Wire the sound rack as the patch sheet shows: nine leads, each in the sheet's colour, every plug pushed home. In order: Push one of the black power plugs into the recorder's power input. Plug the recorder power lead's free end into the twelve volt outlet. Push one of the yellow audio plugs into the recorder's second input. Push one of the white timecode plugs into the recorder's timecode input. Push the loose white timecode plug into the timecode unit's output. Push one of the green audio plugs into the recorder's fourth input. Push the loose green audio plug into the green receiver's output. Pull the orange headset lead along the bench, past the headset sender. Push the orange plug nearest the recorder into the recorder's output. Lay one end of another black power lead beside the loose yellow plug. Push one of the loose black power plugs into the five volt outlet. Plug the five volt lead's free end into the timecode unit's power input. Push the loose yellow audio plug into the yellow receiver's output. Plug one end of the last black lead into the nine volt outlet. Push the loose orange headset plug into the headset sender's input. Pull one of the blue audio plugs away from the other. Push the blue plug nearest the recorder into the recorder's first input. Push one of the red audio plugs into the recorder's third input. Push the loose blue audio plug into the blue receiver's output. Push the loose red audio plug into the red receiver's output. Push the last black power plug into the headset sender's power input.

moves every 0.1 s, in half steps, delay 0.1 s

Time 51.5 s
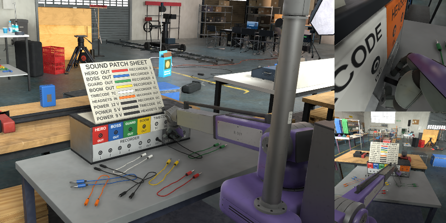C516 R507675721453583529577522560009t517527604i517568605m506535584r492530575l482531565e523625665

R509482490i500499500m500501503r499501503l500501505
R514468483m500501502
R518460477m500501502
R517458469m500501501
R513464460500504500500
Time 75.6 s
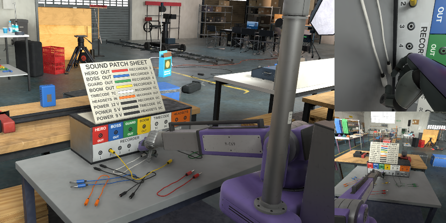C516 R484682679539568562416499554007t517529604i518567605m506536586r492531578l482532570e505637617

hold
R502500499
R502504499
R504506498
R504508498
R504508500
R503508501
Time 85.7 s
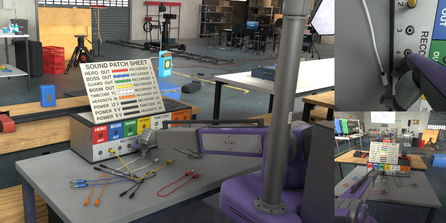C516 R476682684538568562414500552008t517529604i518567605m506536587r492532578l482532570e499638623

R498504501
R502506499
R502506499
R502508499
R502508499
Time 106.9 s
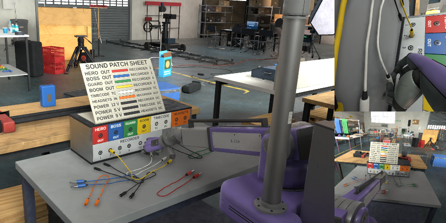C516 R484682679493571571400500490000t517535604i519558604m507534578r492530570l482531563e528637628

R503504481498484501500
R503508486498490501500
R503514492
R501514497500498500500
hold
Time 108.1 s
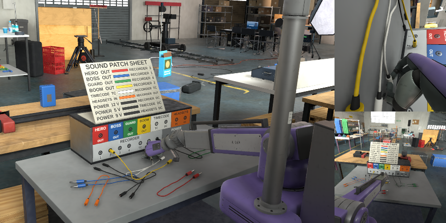C516 R484685675486571569402500481000t517535604i519558604m507534578r492530570l482531563e530639628

Rt500499500i500501500r500500499l500500499
Rr499500500l499500500
Rt500498500i500501500r500500501l500500501
Ri500501500r500500501l500500501
Rt500496500i499503501r501500500
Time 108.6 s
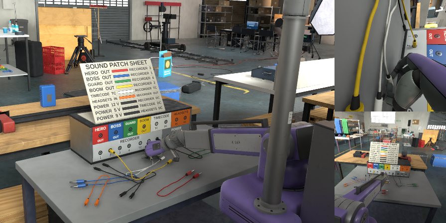C516 R484685675486571569402500481000t517533604i519559604m507534578r492530571l482531563e530639628

Rt500494500i499507501m500501503r500500502l500500502
Rr500501504l500501505
Rt500498500m500501503r499501505l500501506
Rm499501503r499501504l500501505
R502490499m499501503r500501503
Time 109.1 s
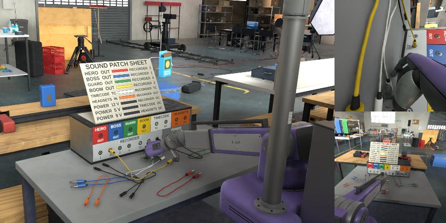C516 R484685675486571569402500481008t517528604i518566605m507535582r491531576l482532568e530639628

R502478499m500501503
R504464494m500501503r500500501l501501501
R505458491498502501500
R503468492495510504500m500501502
R501482497492520508500l500500501
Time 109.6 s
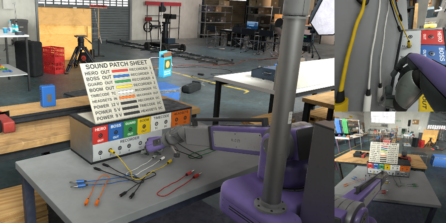C516 R485679674487572568401498483008t518528604i518567605m506536585r491531578l482532570e531633626

R500490500489528509500
R502490499485532511500m500500501
R504490498485534511500
R503490497483534512500
R501490497483534512500
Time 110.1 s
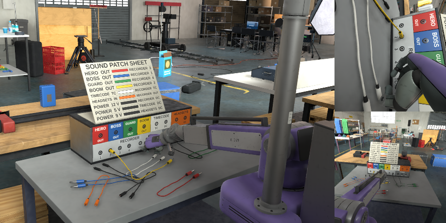C516 R485677674498579561401489511008t518528604i518567605m507536587r491531579l482532570e528631623

R501492497483536512500
R504492498485536511500
R504492498486536513500
R503492497484536513500
R503494497483536512500
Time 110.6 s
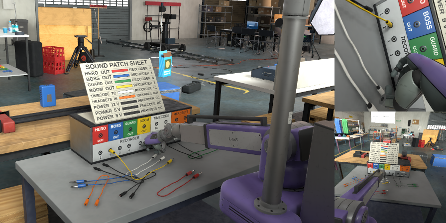C516 R486676673506587548411483542008t518528604i518567605m507536587r491531579l482532570e523628620

R506492498483536512500
R506492498483536512500
R504492498483536512500
R504492498483536512500
R504494498483536512500
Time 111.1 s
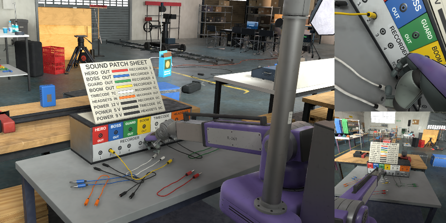C516 R487675672510594532430484570008t518528604i518567605m507536587r491531579l482532570e519625620

R504496498485534511500
R504496498485536511500
R504494498483536512500
R504494500483534512500
R503496501483534512500
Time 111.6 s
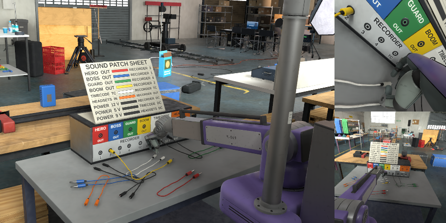C516 R487674671507599515457490590008t518528604i518567605m507536587r491531579l482532570e515622621

R503496501485534511500
R502496499485536511500
R504496498488536512500
R504498498492536512500
R504498498498536512500
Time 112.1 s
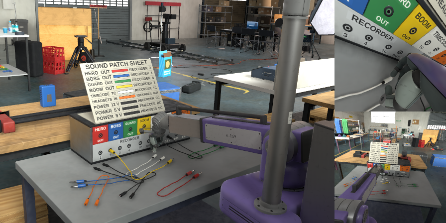C516 R487674671499600502487498599008t518528604i518567605m507536587r491531579l482532570e511620623

R504498498505538511500
R504498498507538510500
R504498498508538509500
R502500499508538509500
R502500499509538511500
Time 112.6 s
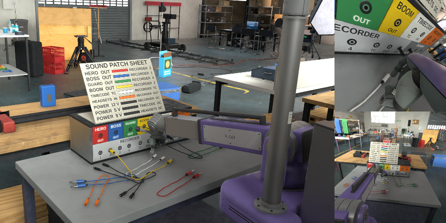C516 R487674671492599509521493598008t518528604i518567605m507536587r491531579l482532570e506622620

R503502501509538511500
R503502501508538509500
R500502500507538510500
R498502501507538510500
R500504500509538511500
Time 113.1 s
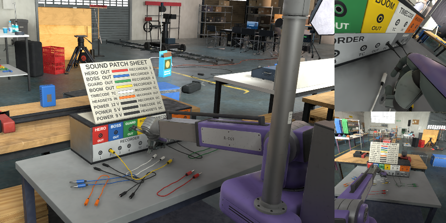C516 R487675671487597519552490585008t518528604i518567605m507536587r491531579l482532570e500625618

R500504500509538511500
R500502500508538509500
R500502500507536510500
R500500500505524507500
hold
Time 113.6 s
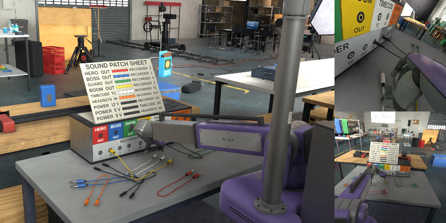C516 R486676672486594530576491565008t518528604i518567605m507536587r491531579l482532570e493627619

hold
hold
R502500499502514504500
R500500500506530508500
R498502501507538512500
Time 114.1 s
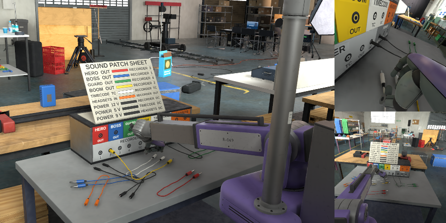C516 R486676672487593533582492556008t518528604i518567605m507536587r491531579l482532570e490628620

R498502501509538511500
R500504500507538510500
R500502500507538510500
R500502500507536510500
R500504500506532508500
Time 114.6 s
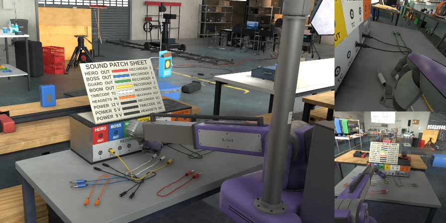C516 R485677673491590543596498526008t518528604i518567605m507536587r491531579l482532570e483629623

R499514503505522507500
R500522504503514503500
R502524504
R504518500
R504510498
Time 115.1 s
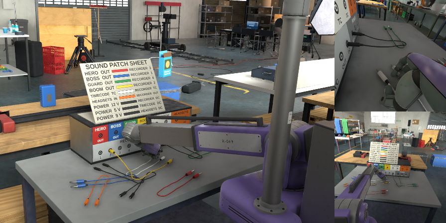C516 R485682673494588547599499515008t518528604i518567605m507536587r491531579l482532570e480634626

hold
hold
hold
R503498503501504502500
R504500505501508502500
R505500507500512500500
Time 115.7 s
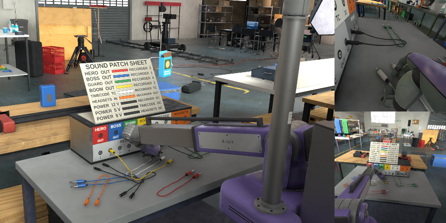C516 R485683674494588547599500512008t518528604i518567605m507536587r491531579l482532570e479635627

R506498508500514500500
R507498510503516501500
R508500509503518501500
R507500510502518499500
R507498512502518499500
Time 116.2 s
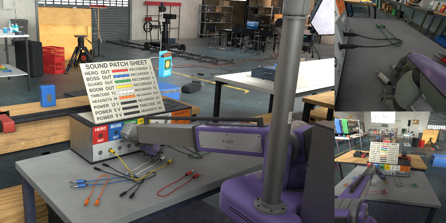C516 R487683676501588548600500498008t518528604i518567605m507536587r491531579l482532570e477635632

R507498510500518500500
R508500509501518502500
R509500507503516501500
R509498507503512501500
R508498503500508500500
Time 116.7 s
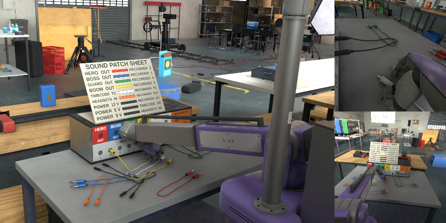C516 R488684679507587549599501484008t518528604i518567605m507536587r491531579l482532570e475636638

R507498501500506500500
hold
hold
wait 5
R504498498
R507498495 B502500500
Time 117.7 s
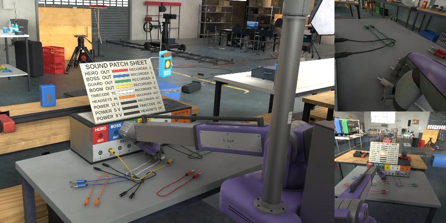C516 R489684679509587549598500482008t518528604i518567605m507536587r491531579l482532570e475636639

R508498492 B504500500
R511498489 B506501500
R513498486 B508501500
R516498482 B510501500
R517498480 B512501500
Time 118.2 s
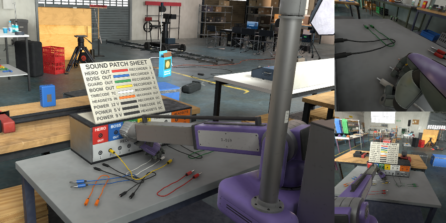C516 R490684679509587549598501482008t518528604i518567605m507536587r491531579l482532570e475636639

R518498477 B514502500
R519498474 B515502500
R521498474 B515501500
R523498473 B515501500
R523498473 B516502500
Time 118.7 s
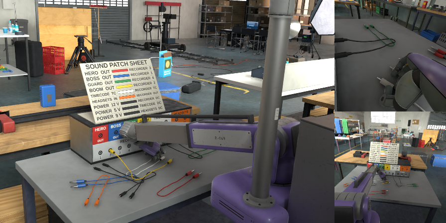C516 R490684679509587549598501482008t518528604i518567605m507536587r491531579l482532570e475636639

R521498474 B516502500
R521498474 B516501500
R523496473 B515501500
R520496476 B514502500
R518498477 B513502500
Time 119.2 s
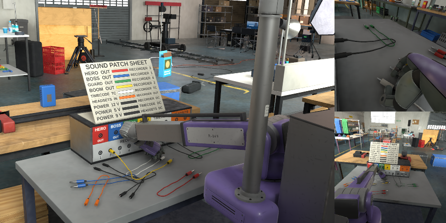C516 R489684679509587549598501482008t518528604i518567605m507536587r491531579l482532570e475635639

R516498480 B512501500
R514498483 B510501500
R513498486 B507501500
R511498489 B505500500
R508498492 B504500500
